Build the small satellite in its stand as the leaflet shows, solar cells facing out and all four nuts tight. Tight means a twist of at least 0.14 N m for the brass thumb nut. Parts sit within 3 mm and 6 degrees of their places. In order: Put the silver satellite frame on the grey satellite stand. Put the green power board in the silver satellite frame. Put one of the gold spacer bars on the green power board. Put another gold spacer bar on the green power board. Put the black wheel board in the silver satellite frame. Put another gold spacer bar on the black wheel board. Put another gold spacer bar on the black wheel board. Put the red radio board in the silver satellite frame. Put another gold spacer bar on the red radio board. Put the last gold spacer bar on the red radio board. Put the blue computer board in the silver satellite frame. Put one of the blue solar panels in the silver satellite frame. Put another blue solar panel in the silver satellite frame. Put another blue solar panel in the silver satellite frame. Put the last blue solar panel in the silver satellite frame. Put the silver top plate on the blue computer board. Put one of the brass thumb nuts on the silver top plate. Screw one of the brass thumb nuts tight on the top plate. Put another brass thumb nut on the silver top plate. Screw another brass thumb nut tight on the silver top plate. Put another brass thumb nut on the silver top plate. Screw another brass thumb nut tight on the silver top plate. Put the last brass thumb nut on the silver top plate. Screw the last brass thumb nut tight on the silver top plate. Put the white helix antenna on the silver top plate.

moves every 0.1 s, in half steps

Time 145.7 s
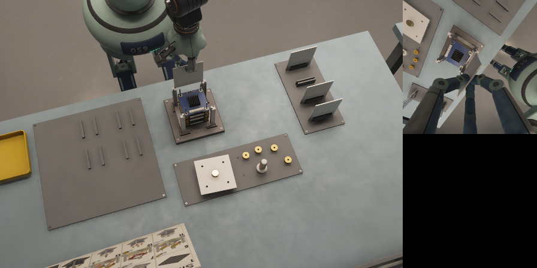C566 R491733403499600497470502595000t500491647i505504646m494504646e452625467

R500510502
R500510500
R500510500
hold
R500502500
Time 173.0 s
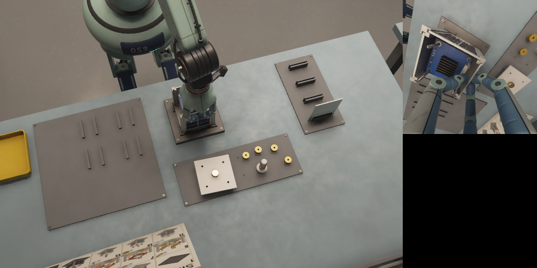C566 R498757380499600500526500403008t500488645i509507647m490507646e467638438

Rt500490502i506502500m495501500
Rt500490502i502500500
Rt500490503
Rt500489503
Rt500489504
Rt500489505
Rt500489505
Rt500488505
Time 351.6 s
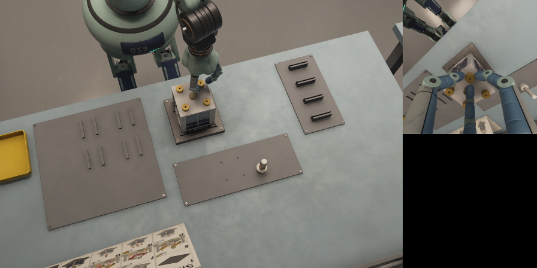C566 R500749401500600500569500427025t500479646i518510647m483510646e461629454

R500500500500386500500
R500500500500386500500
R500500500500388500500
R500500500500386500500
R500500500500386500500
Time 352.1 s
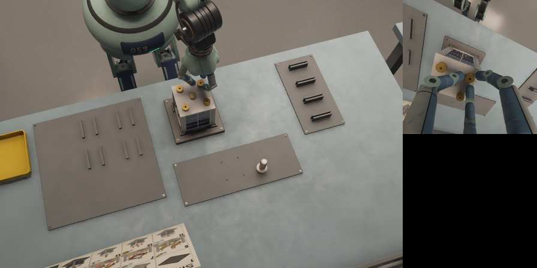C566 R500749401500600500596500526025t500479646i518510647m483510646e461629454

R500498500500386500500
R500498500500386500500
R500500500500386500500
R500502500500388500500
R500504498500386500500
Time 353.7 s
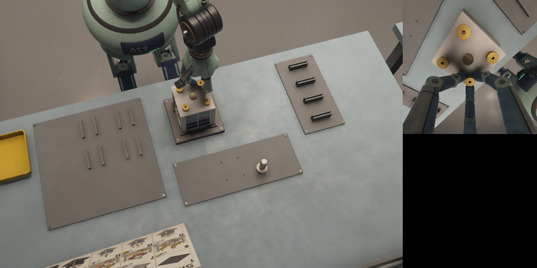C566 R500752401500600500458499591018t500483646i514508647m485509647e462630452

R500500500500520500500t500501499i497498498m503498498
R500500500500532500500t500505498i491495495m508495496
R500500500500564500500t500509495i486493491m513492492
R500498500498594500500t500507497i489495495m509494495
R500498500498606500500i489496495m509493495
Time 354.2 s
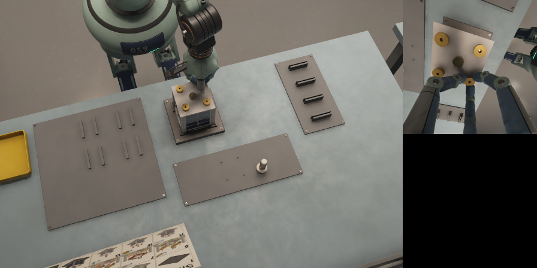C566 R500752401500600500506500600014t500485646i513506646m487508646e462630453

R502498500500608500500t500507497i488495494m511492494
R500498498500610500500t500509495i486494492m512491492
R500500498500610500500i485494492m513491492
R500498498500610500500
R498498500500608500500t500509496m512491492
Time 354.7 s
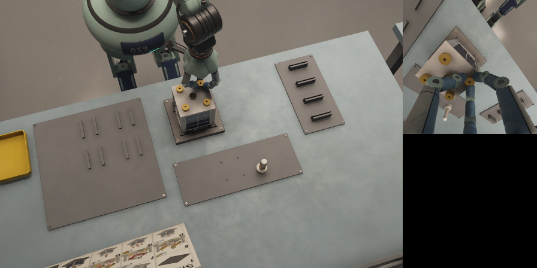C566 R500752401500600500589500546014t500485645i513507646m487508646e462630453

R500498500500608500500
R500498500500608500500
R500498500500608500500
R498498500500610500500
R498498500500610500500
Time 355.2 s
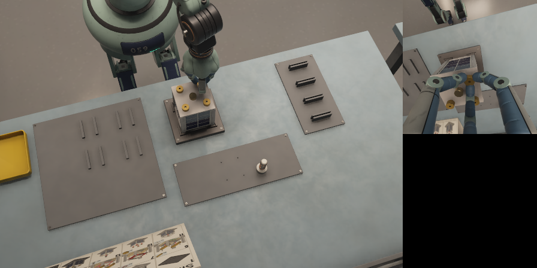C566 R500752401500600500585500447014t500485645i513507646m487508646e462630453

R498498500500608500500
R498500500500610500500
R498500500500608500500
R500500500500610500500
R500498500500610500500
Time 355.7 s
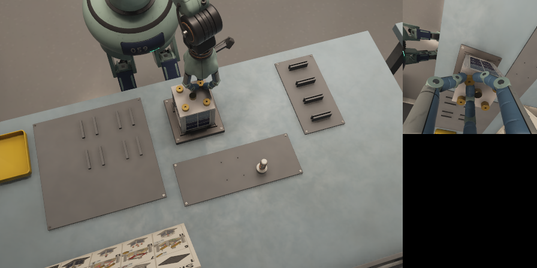C566 R500752401500600500498500400014t500485645i513507646m487508646e462630452

R500498500500610500500
R500498500500610500500
R500498502500608502500m512490492
R500498502500608502500
R502498502498608500500
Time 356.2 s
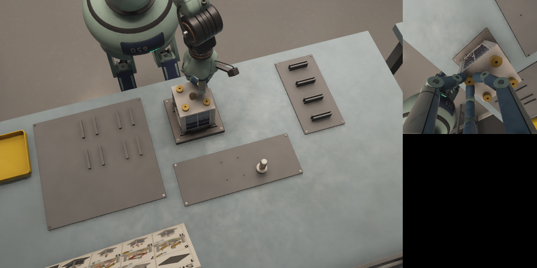C566 R500752401499600501412500452014t500485645i513507646m487508646e462630452

R502498502498610500500
R502498502500608500500
R502500502500610500500
R502498502500600500500
R502498502500588500500
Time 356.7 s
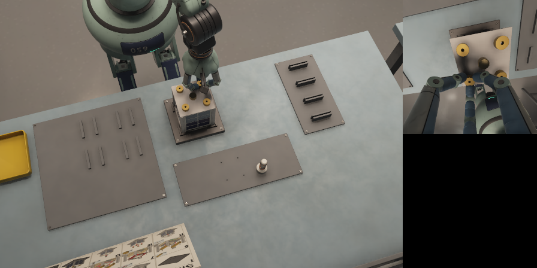C566 R500752401500600500413500549014t500485646i513507646m487508646e462630453

R502498502500556500500
hold
hold
R502498500500500500500
Ri486493492m511490493
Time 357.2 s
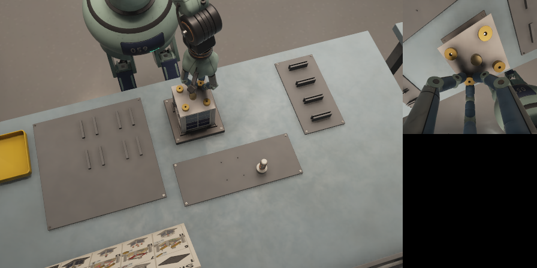C566 R500752401500600500428500569014t500485646i513507646m487508646e462630453

hold
Rt500507497i490495495m508492495
R502498500500496500500t500502499i496498499m503497499
R500498502500492500500t500499500i501501500m499501500
R500496502500482500500t500497500i502502500m498502500
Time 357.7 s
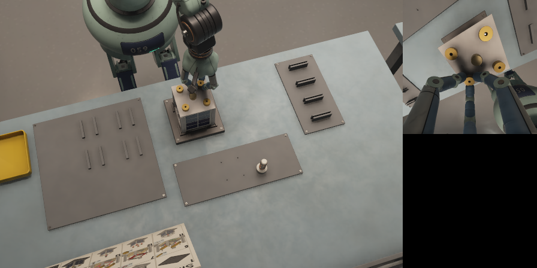C566 R500752401500600500426500567016t500483646i514507647m486508646e462630453

R500494502500468500500i502502499m498502499
R502492502500434500500
R502492500500402500500
R500494498500388500500m499500500
R500496498500386500500t500499500i502501500
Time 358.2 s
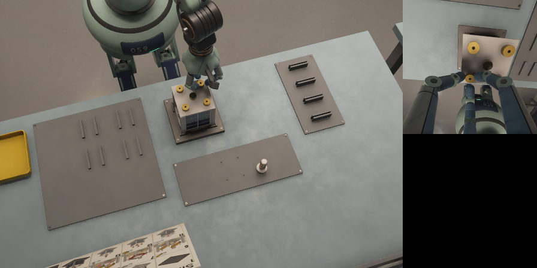C566 R500750401499600500400499504021t500481646i516509646m484510645e462630454

R500498500502388500500i502501501m498500501
R500498500502386500500t500498501
R500500500500388498500m498501501
R500500500500388498500
R500500498500384500500
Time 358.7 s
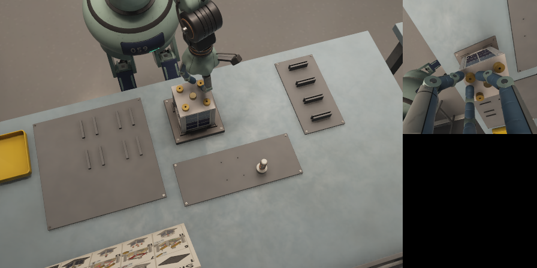C566 R500750401500600500449500414025t500479647i518510647m482510646e461629454

R500498498500388500500
R500500500502386500500
R500500500502386500500
R500500500500388500500
R500500500500386500500
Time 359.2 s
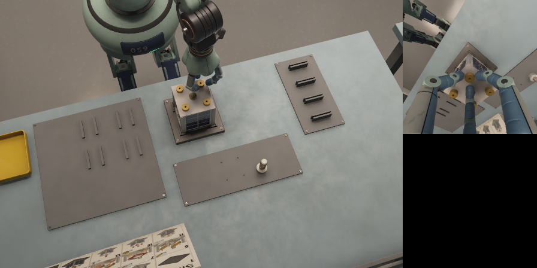C566 R500749401500600500552500415025t500479647i518510647m482510646e461630454

R500500500500388500500
R500500500500388500500
R500500502500386500500
R500500502500386500500
R500500500502384500500
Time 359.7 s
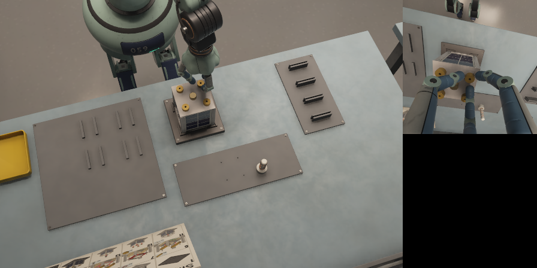C566 R500750401500600500600500506025t500479647i518510647m482510646e461629454

R500500500502386500500
R500500500500388500500
R500500500500388500500
R500500500500386500500
R500500498500386500500
